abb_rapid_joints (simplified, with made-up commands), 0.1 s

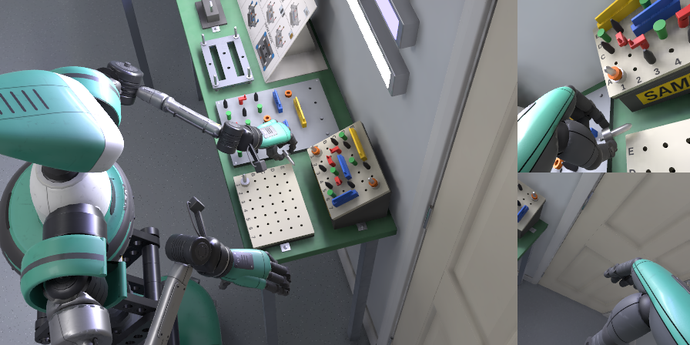R joints 101 84 -71 144 -99 87 -120, 350 -224 340, 0 0 -100, 100 0 0, 96, tips 15 -12 123, 21 106 124, 4 106 125, -13 107 122, -28 104 102. L joints 15 48 -38 115 -3 -73 74, 488 263 45, 22 9 -97, -89 -39 -24, 9, tips 15 -30 124, 15 -62 125, 7 -45 62, -10 -43 56, -22 -42 51. Torso joints 331. Base. Camera 336 -831 1652, 4 55 -84, 99 -14 -4
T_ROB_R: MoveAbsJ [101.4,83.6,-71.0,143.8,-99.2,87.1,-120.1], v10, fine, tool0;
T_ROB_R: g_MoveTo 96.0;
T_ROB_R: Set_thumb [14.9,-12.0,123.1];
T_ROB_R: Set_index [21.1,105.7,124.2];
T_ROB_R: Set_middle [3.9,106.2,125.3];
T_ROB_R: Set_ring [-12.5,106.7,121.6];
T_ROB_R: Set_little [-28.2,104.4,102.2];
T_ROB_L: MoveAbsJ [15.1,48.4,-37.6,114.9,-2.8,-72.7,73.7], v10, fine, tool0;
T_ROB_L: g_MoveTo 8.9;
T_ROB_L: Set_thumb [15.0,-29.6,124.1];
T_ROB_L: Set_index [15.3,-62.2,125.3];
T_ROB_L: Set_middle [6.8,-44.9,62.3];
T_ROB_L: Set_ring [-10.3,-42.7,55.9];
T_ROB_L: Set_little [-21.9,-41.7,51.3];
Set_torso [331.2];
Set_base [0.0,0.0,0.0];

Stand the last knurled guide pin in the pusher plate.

T_ROB_R: Set_thumb [14.9,-11.9,123.1];
T_ROB_L: MoveAbsJ [14.4,52.5,-37.5,118.6,3.9,-67.4,67.9], v200, fine, tool0;
T_ROB_L: g_MoveTo 0.0;
T_ROB_L: Set_thumb [16.2,-43.6,120.2];
T_ROB_L: Set_index [17.1,-49.7,121.1];
T_ROB_L: Set_ring [-10.5,-43.1,55.7];
T_ROB_L: Set_little [-21.5,-41.7,51.2];
